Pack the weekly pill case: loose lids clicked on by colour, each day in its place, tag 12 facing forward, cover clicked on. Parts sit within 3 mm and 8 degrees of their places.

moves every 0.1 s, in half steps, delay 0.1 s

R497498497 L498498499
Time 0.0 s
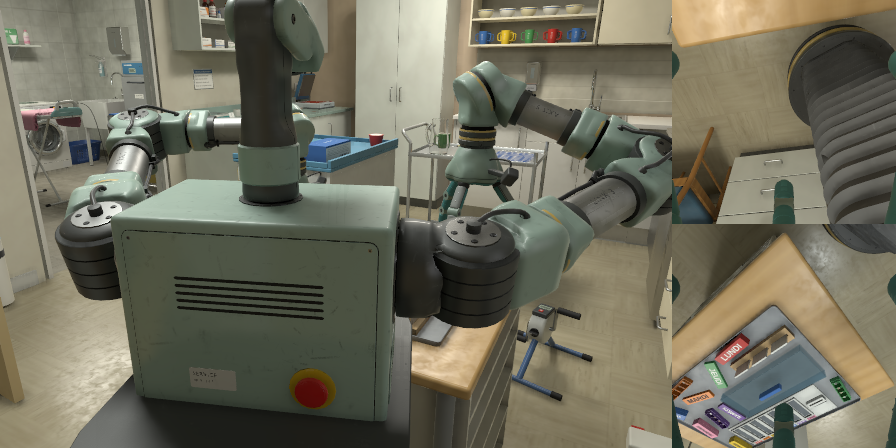C518 R561570452500600500401500516142t500418647i571541647m429541647e616537417 L481588483500600500599500484142t500582647i571459647m429459647e411532474

R497492497 L498492499
R497480497e499484502 L498480499e502484501
R498462499e499466502 L497462497e502468501
R498444499e499448502 L497444497e502450501
R498432499e497438503 L498432496e501440498
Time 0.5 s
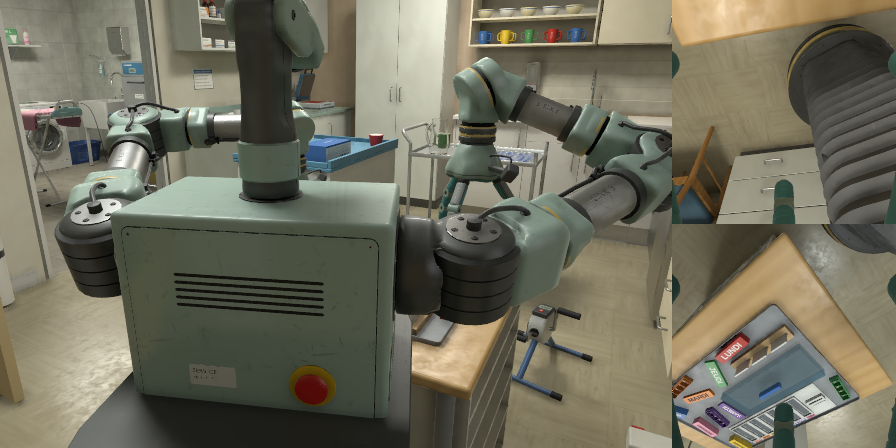C518 R561567452500600500401500516142t500418647i571541647m429541647e616535417 L481586483500600500599500484142t500582647i571459647m429459647e411529474

R497434497e497440503 L498436496e503442500
R497440497e497444503 L498440499e503444500
R497446497e499448502 L498446499e502450501
R498446499e499450502 L498446499e502450501
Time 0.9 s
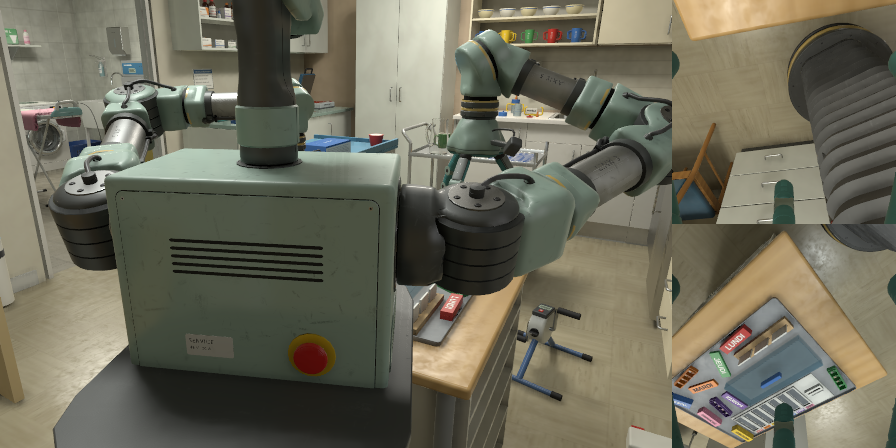C518 R561557452500600500401500516142t500418647i571541647m429541647e615525417 L481575482500600500599500484142t500582647i571459647m429459647e411519474

R500448497e499452502 L498448499e502452501
R500456497e500458503 L497456497e500458503
R498472496e500472503 Le502470504
R497486497
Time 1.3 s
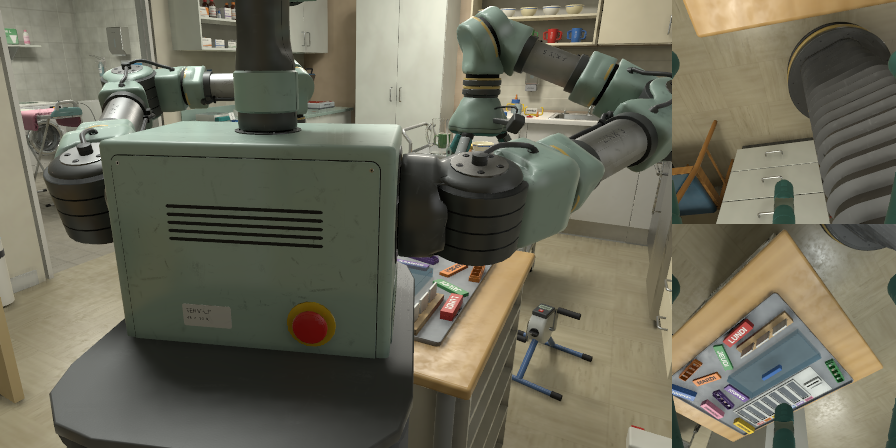C518 R561549452500600500401500516142t500418647i571541647m429541647e616517417 L481567483500600500599500484142t500582647i571459647m429459647e411511474

hold
L498498499
hold
hold
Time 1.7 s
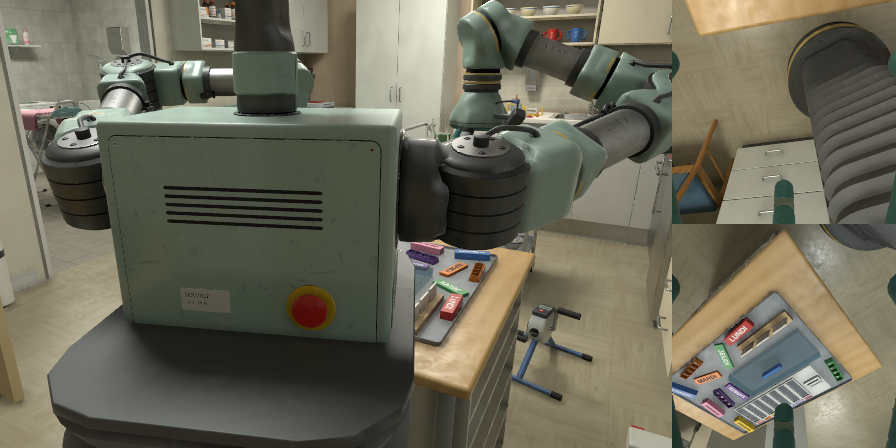C518 R561548452500600500401500516142t500418647i571541647m429541647e616515417 L480566483500600500599500484142t500582647i571459647m429459647e411509474

hold
B500501499
B499504496
B498509490
B497515484
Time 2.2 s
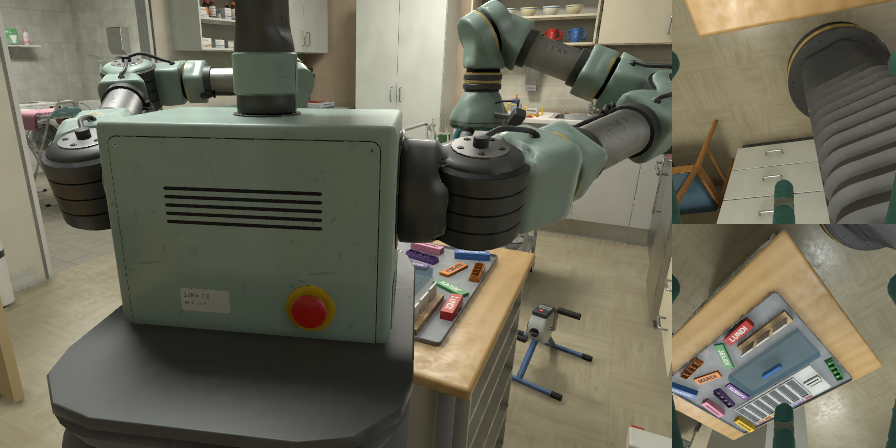C518 R561548452500600500401500516142t500418647i571541647m429541647e615515417 L481566483500600500599500484142t500582647i571459647m429459647e411509475

B497520478
B496525473
B495530468
B494536462
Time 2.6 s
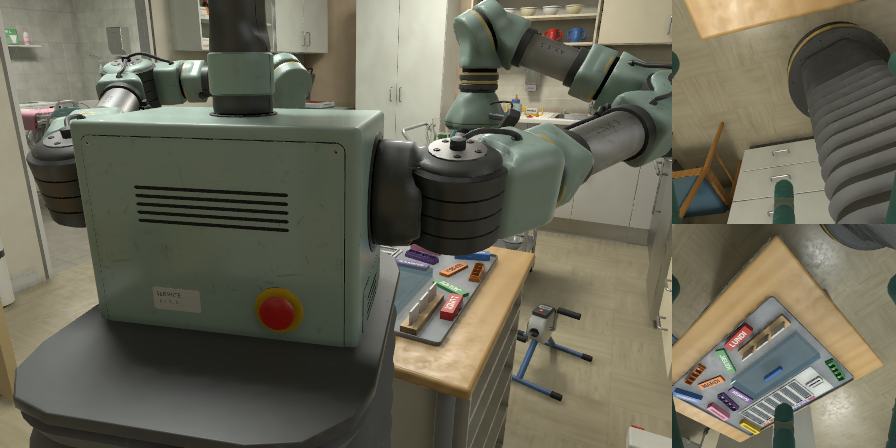C518 R558547447500600500402500522142t500418647i571541647m429541647e610515409 L479566483500600500598500478142t500582647i571459647m429459647e409509479

B493540457
B493544452
B493548448
B492553443
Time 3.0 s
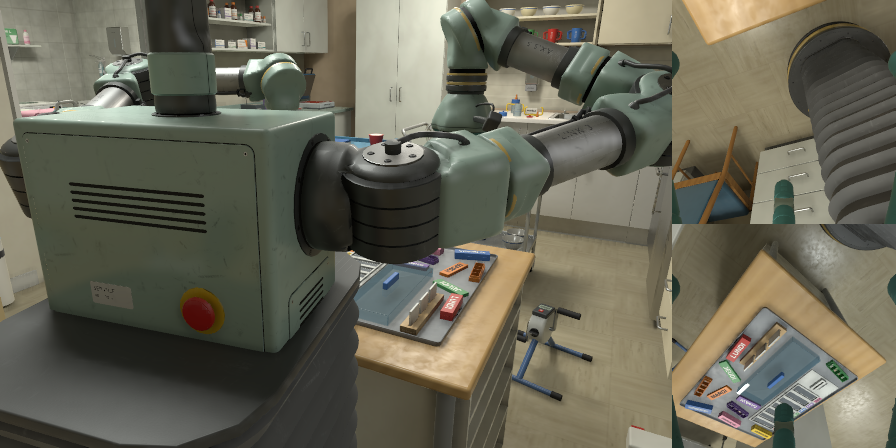C518 R550547437500600500406500534142t500418647i571541647m429541647e597515394 L477566482500600500594500466142t500582647i571459647m429459647e406509487

B491557439
B491561435
B492564432
B491566429
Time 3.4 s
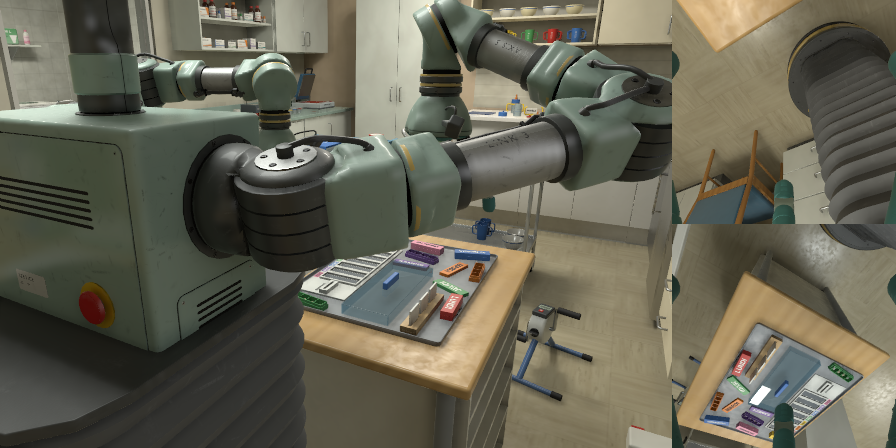C518 R538547426500600500413500550142t500418647i571541647m429541647e576515374 L473566483500600500587500450142t500582647i571459647m429459647e404509500

B491569426
B491571424
B491573422
B490574420
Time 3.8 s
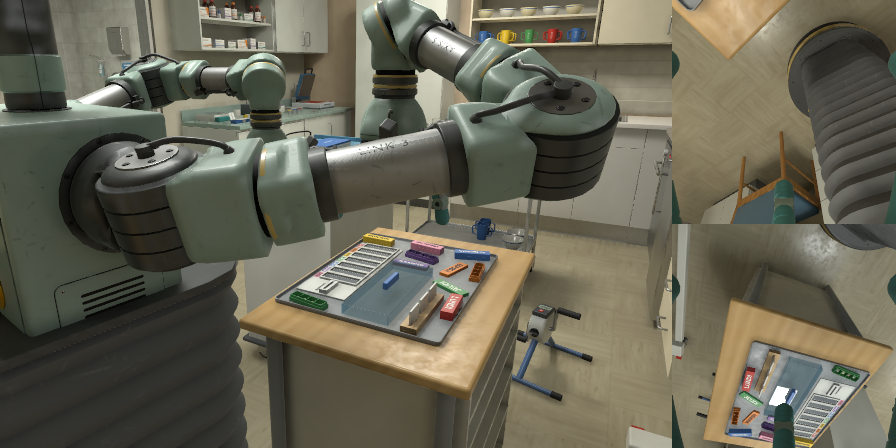C518 R520547415500600500426500567142t500418647i571541647m429541647e546515357 L469566485500600500574500433142t500582647i571459647m429459647e405509516

B490576418
B491577417
B491578417
B490577418
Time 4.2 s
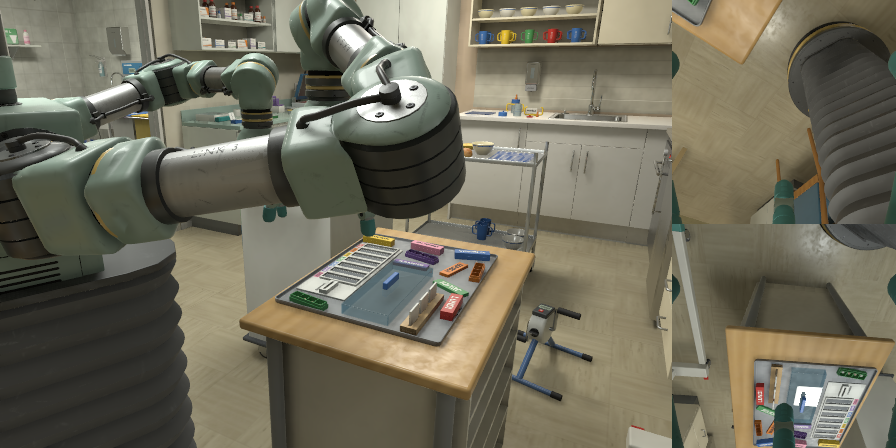C518 R497547407500600500444500583142t500418647i571541647m429541647e510515345 L464566487500600500556500417142t500582647i571459647m429459647e410509532

B490577418
B491576418
B491575419
B491573421
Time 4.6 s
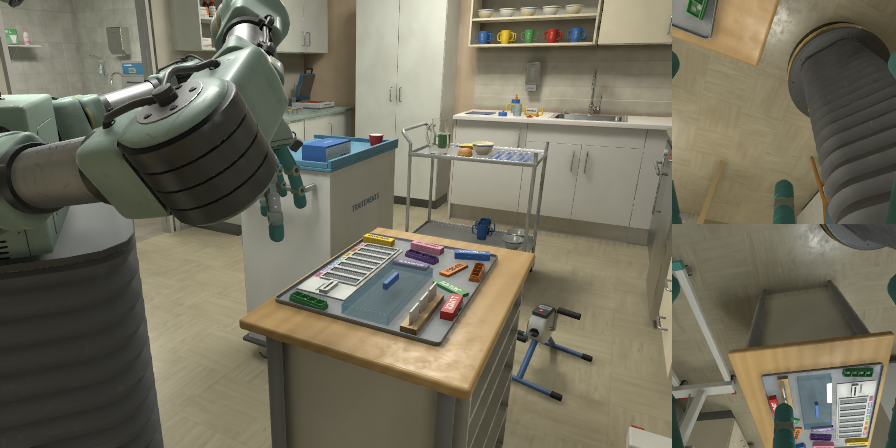C518 R474547406500600500465500594142t500418647i571541647m429541647e471515342 L460566491500600500535500406142t500582647i571459647m429459647e419509548

B490572423
B491570426
B491567429
B492564431
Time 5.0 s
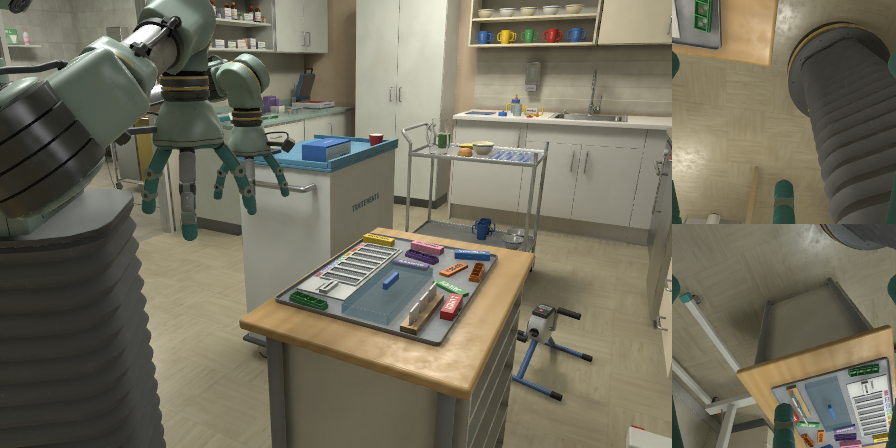C518 R452547410500600500487500599142t500418647i571541647m429541647e435515347 L458566496500600500513500401142t500582647i571459647m429459647e430509560

B491560434
B492557438
B492553443
B493550447
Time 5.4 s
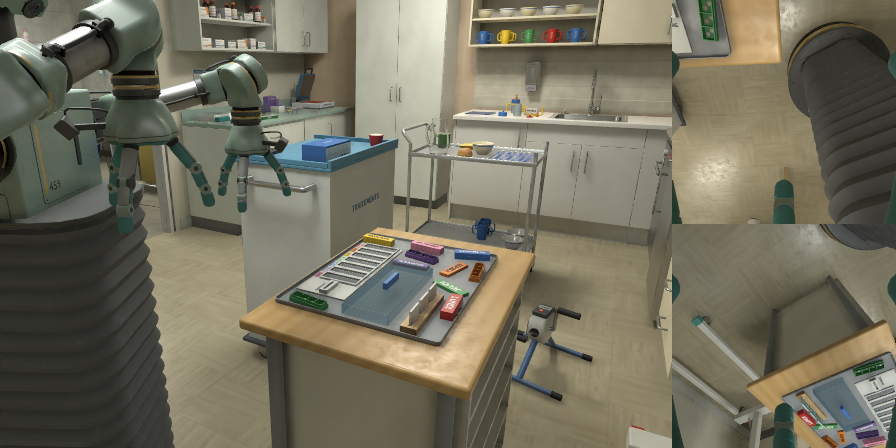C518 R434547416500600500506500600142t500418647i571541647m429541647e405515358 L457566500500600500494500400142t500582647i571459647m429459647e442509568

B493545451
B493541456
B494536461
B495531467
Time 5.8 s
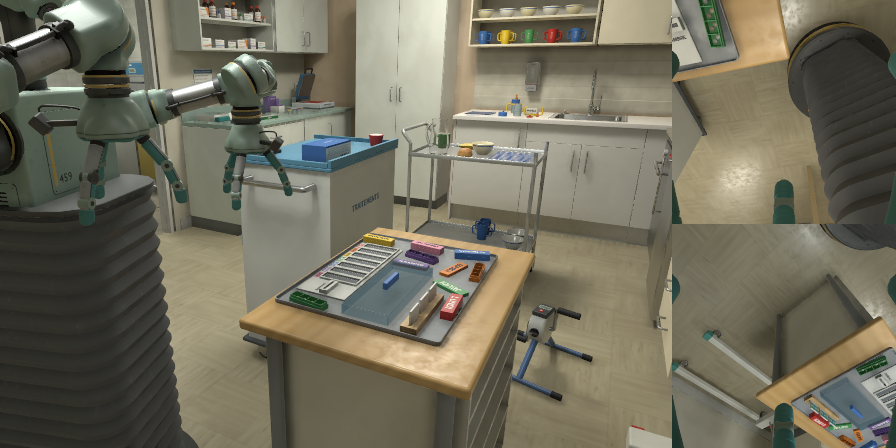C518 R422547424500600500520500598142t500418647i571541647m429541647e385515371 L457566503500600500480500402142t500582647i571459647m429459647e451509573

B495526472
B496521477
B497516483
B498510489
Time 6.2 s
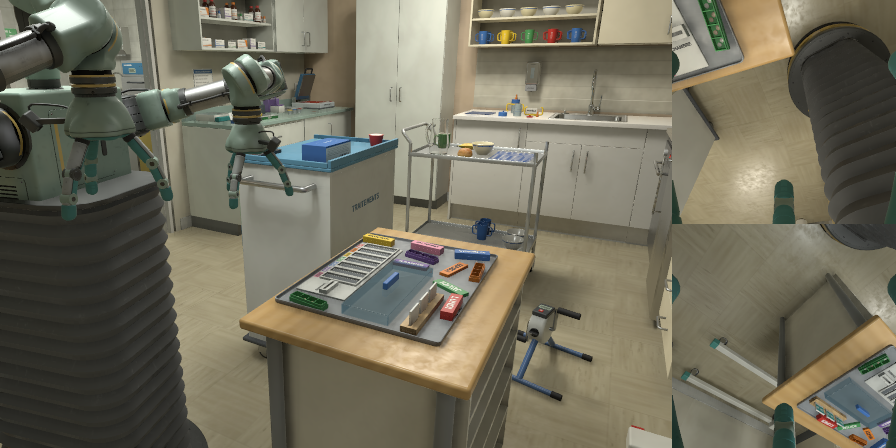C518 R415547429500600500529500596142t500418647i571541647m429541647e374515379 L457566505500600500471500404142t500582647i571459647m429459647e457509575

B499505494
hold
hold
hold
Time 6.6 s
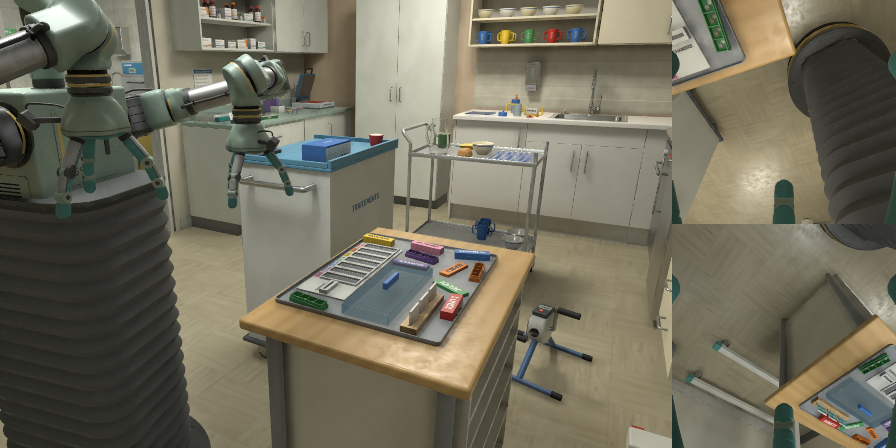C518 R414547430500600500531500595142t500418647i571541647m429541647e371515381 L457566505500600500469500405142t500582647i571459647m429459647e459509575

hold
hold
hold
B500503497
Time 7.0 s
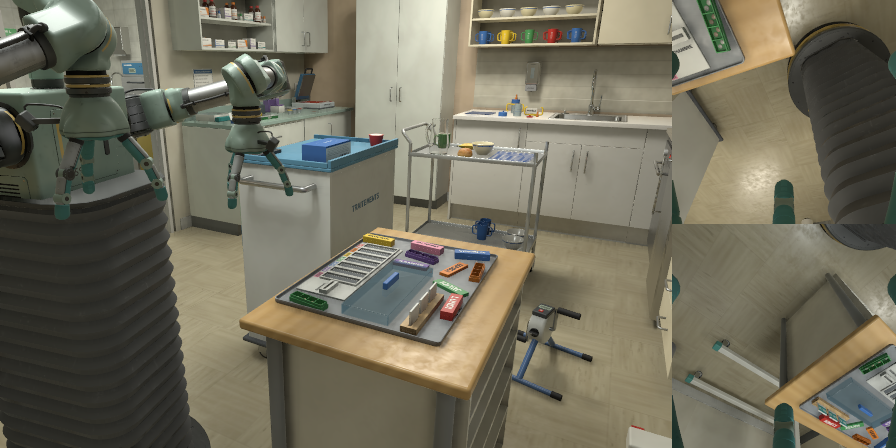C518 R414547430500600500531500595142t500418647i571541647m429541647e371515381 L456566505500600500469500405142t500582647i571459647m429459647e459509575

B499509488
B498519477
B498528466
B498537456
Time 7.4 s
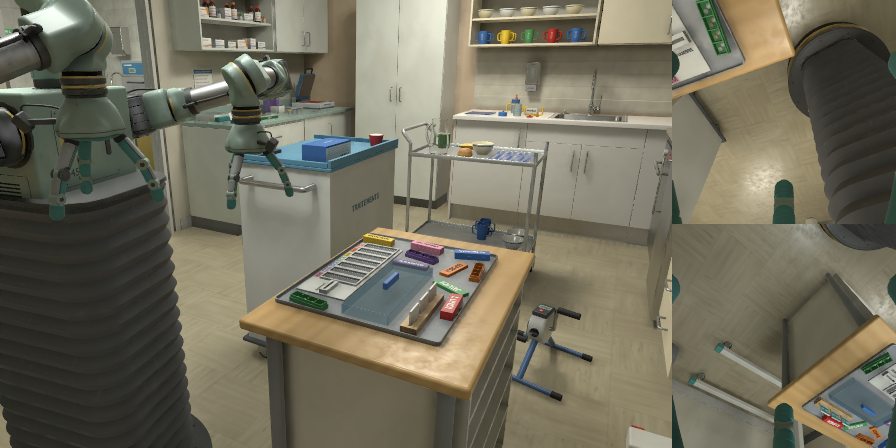C518 R411548430500600501534499594142t500418647i571541647m429541647e368515384 L457566504500600501466501406142t500582647i571459647m429459647e461509575

B498544446
B497551438
B497556431
B498561426
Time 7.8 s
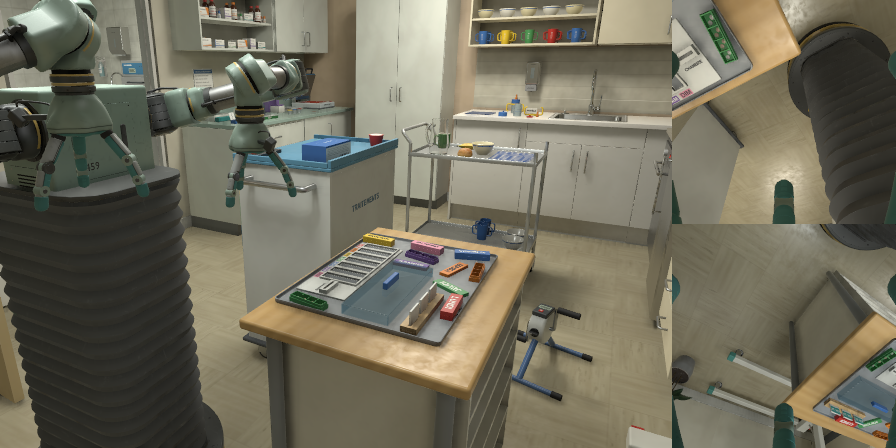C518 R403547439500600500547500588142t500418647i571541647m429541647e353515399 L458566506500600500453500412142t500582647i571459647m429459647e473509574

B498565421
B498567418
B498568417
B498568418
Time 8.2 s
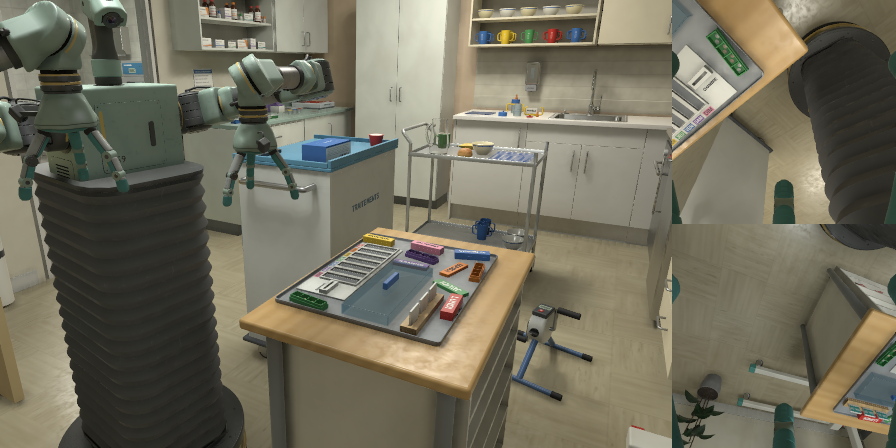C518 R391547453500600500566500575142t500418647i571541647m429541647e333515426 L460566505500600500434500425142t500582647i571459647m429459647e491509569

B498567420
B498563423
B498559427
B498554434
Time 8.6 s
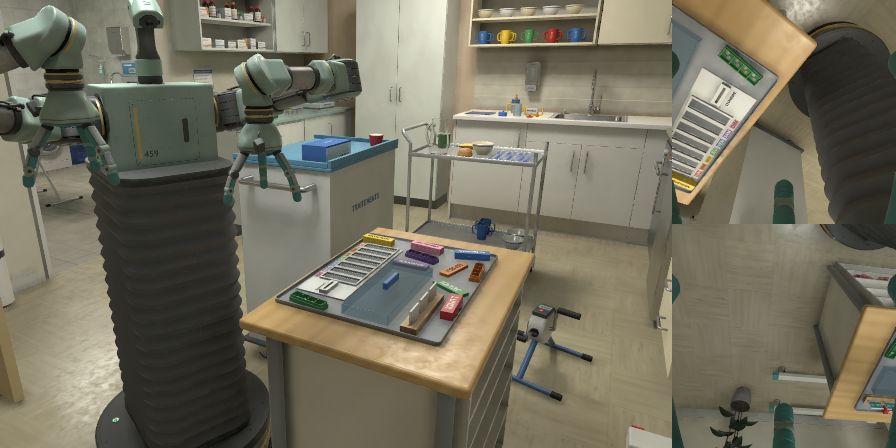C518 R384547471500600500582500558142t500418647i571541647m429541647e321515457 L463566505500600500418500442142t500582647i571459647m429459647e507509559

B498548441
B498541450
B498533460
B498524471
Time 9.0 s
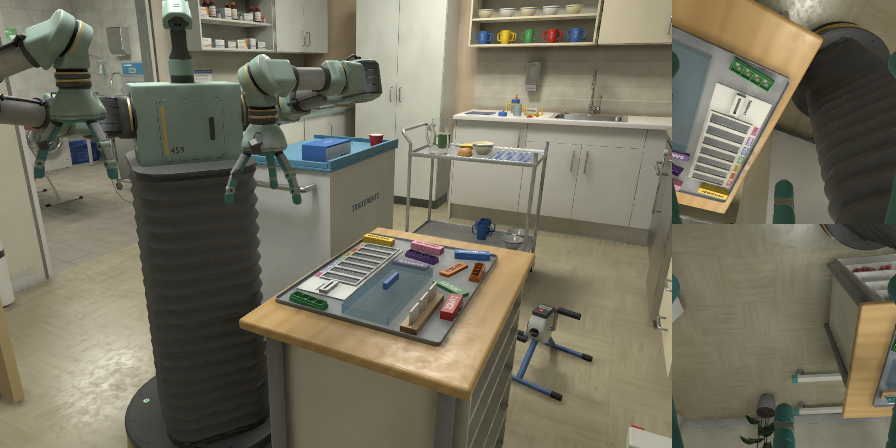C518 R381547484500600500591500542142t500418647i571541647m429541647e316515482 L465566504500600500409500458142t500582647i571459647m429459647e518509550

B499515481
hold
hold
hold
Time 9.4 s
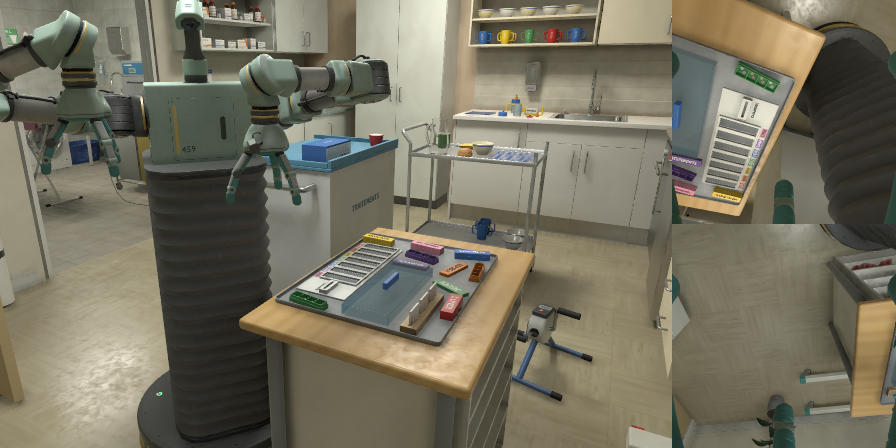C518 R381547489500600500593500537142t500418647i571541647m429541647e316515491 L466566504500600500407500463142t500582647i571459647m429459647e521509546

hold
hold
hold
hold
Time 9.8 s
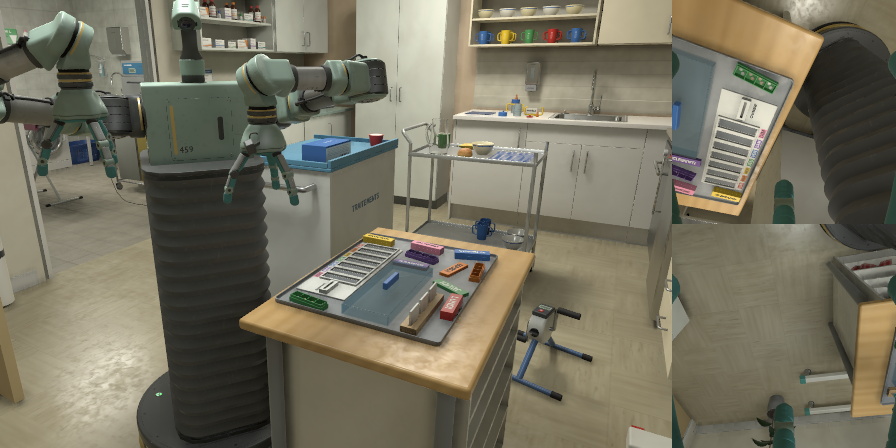C518 R380547488500600500593500537142t500418647i571541647m429541647e316515490 L465566503500600500407500463142t500582647i571459647m429459647e521509546

hold
hold
L500490503t500496500i496502500m504502500
L502486504t500497501i496502502m504502502
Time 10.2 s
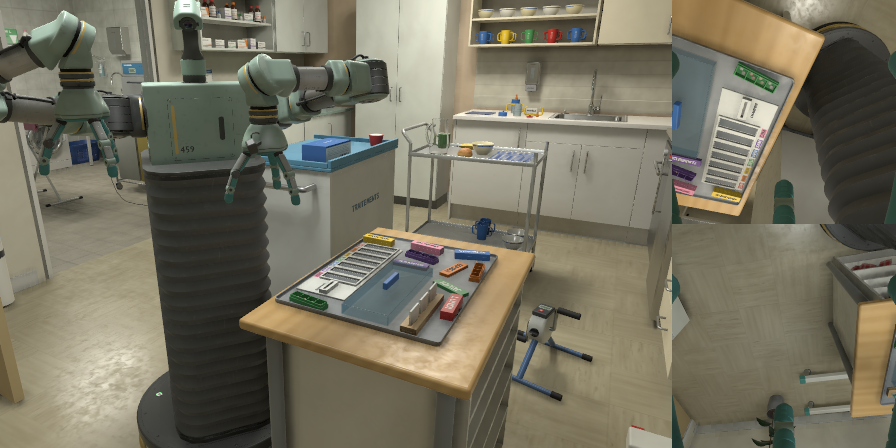C518 R380547489500600500593500537142t500418647i571541647m429541647e316515490 L465566503500600500407500463142t500582647i571459647m429459647e521509546

L514488509499494502500t500493502i491505503m509505503
L530498517497486500500t500499500i499500500m501500500
L563520533494472501500t500497501i496503501m504503501
L593540547492460501500t500501499i502499498m498499498
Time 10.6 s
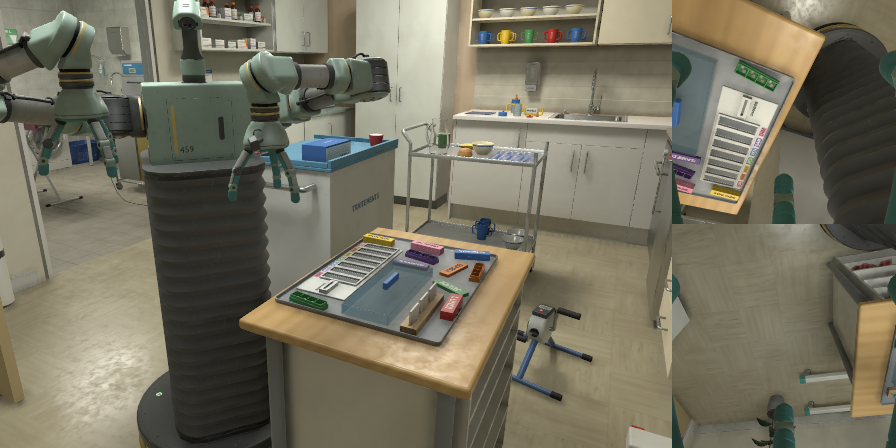C518 R380547488500600500593500537142t500418647i571541647m429541647e316515490 L467564504500600500408500460134t500576648i564463649m436463649e522508548

L619554560490450502500t500499500i499501500m501501500
L631560568490444502500t500501498i502499498m498499498
L635562571490442502500t500500499
L637564573489440501500t500501499i502499499m498499499
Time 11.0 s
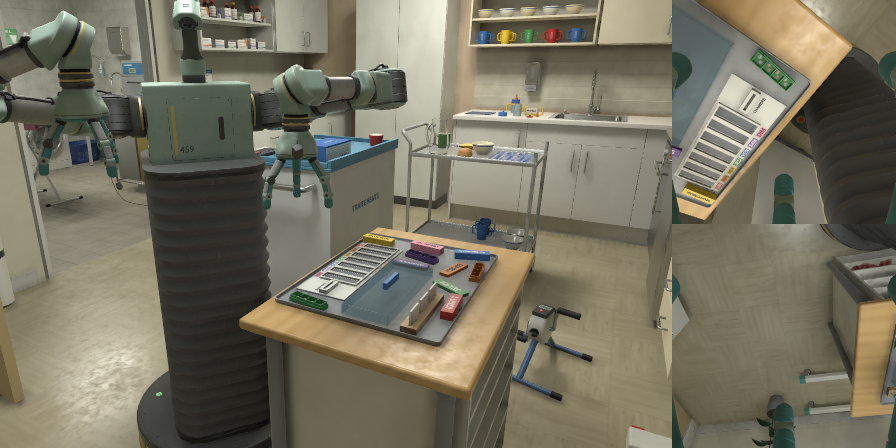C518 R380547489500600500593500537142t500418647i571541647m429541647e316515490 L484572512499600495421496439135t500576647i565463648m435463648e536516563

L637562573489440501500
L638562574489440501500
L638562574489442501500
L639562577489442501500
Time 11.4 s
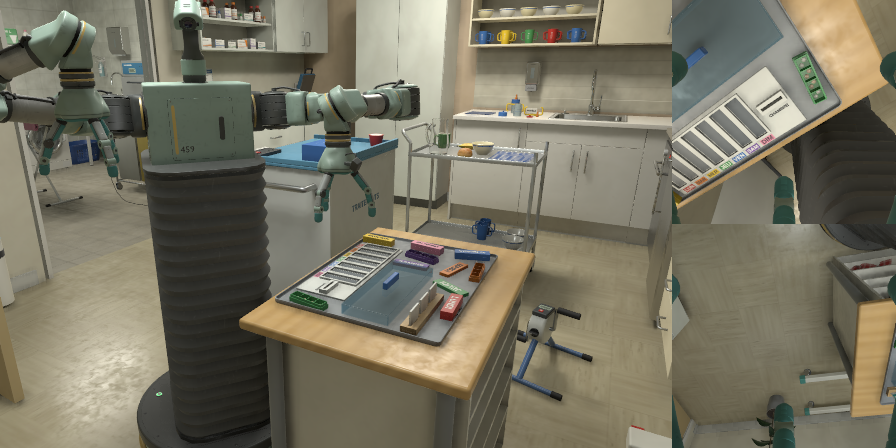C518 R380547489500600500593500537142t500418647i571541647m429541647e316515490 L507583523501599488446491416138t500577646i567462647m433462647e547525587

L640562578489442501500
L640562578489440501500
L641562581489440501500
L641560581489440501500
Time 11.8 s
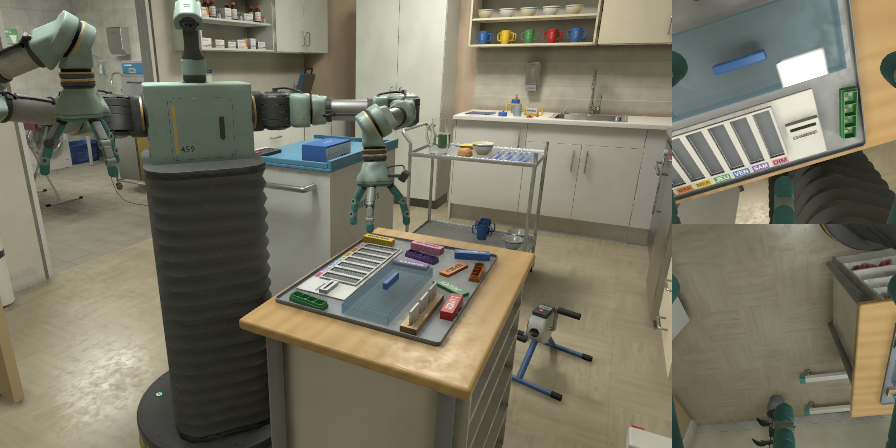C518 R381547489500600500593500537142t500418647i571541647m429541647e316515490 L530594535504598483477484404138t500577646i567461647m433461647e550532612

L641560584489440501500
L641560584489442501500
L640562585489442501500
L638562587489442501500
